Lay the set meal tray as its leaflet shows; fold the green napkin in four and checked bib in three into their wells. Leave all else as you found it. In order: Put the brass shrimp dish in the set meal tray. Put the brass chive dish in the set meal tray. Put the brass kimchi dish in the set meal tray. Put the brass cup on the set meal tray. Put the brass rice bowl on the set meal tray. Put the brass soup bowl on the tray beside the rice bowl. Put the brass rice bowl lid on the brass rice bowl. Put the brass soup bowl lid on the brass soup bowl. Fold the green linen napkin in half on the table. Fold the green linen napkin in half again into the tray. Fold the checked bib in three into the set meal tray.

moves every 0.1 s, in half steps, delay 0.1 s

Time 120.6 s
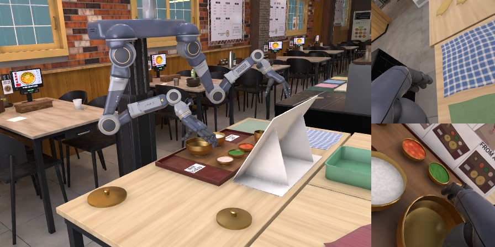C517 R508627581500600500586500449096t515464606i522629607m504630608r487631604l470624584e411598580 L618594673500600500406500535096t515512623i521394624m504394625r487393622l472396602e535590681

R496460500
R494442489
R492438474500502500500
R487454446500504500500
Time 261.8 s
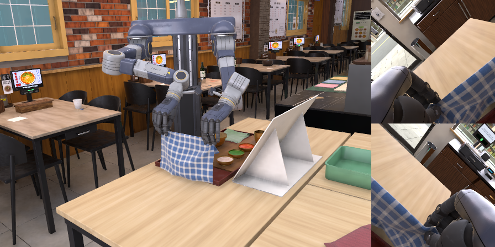C517 R476601547489598486449483415000t516543622i523554625m504551624r487547622l473549609e420535591 L516599515489598486572517567000t515454622i522444627m503448625r487453622l472451609e548585607

R516504523e515500496 L516504523
R516506523 L516504523
R514506522 L513506524
R512506521503500499500 L512506521501500498500
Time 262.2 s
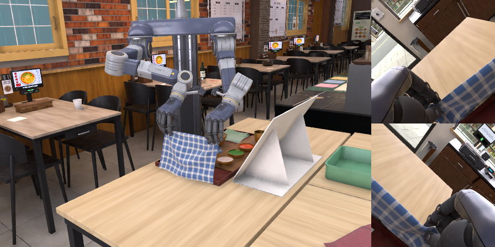C517 R479602552489598486449483415000t516543622i523554625m504551624r487547622l473549609e424536590 L519601519489598486572517567000t515454622i522444627m503448625r487453622l472451609e549588610

R511506518 L512506517
R509504515 L509506513
R506502511 L508502510503500499500
hold
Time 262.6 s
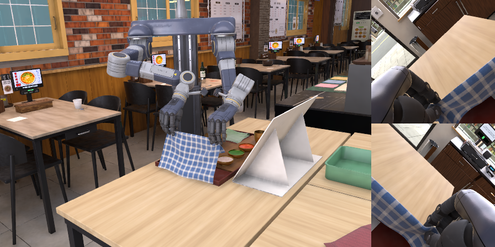C517 R482603555490599488449484415000t516543622i523554625m504551624r487547622l473549609e425537590 L522602522490599487572516567000t515454622i522444627m503448625r487453622l472451609e550589613

R501500503 L501500503
hold
hold
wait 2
R499498506501500498500 L502498505
